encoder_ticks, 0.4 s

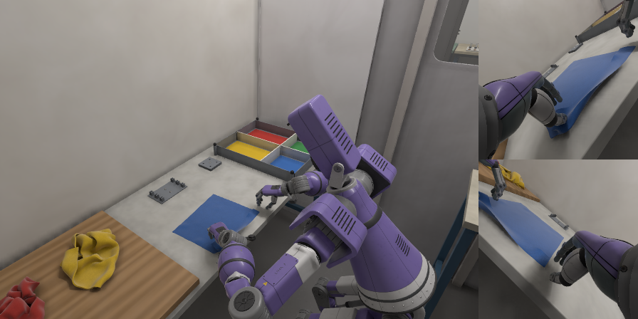R joints 63 42 -52 141 8 -82 54, 460 -73 836, 31 8 -95, 91 25 32, 25, tips 15 27 125, 21 67 126, 4 67 125, -13 66 121. L joints 65 78 -52 130 30 -34 48, 495 213 832, 32 -14 -94, -85 39 -35, 28, tips 15 -26 125, 21 -68 125, 4 -68 125, -12 -69 122. Torso joints 327. Base. Camera -108 857 1760, 52 -68 -52, -80 -59 -2
2767,2531,1452,3655,2138,1111,2667,25,15,27,125,21,67,126,4,67,125,-13,66,121,2790,2936,1459,3526,2391,1662,2598,28,15,-26,125,21,-68,125,4,-68,125,-12,-69,122,327,0,0,2048

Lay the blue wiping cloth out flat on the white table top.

2879,2538,1511,3643,2406,991,2636,31,15,24,125,21,68,125,4,69,125,-13,69,121,2899,2946,1469,3572,2615,1460,2520,34,15,-23,124,21,-71,125,4,-71,125,-12,-71,122,326,0,0,2048
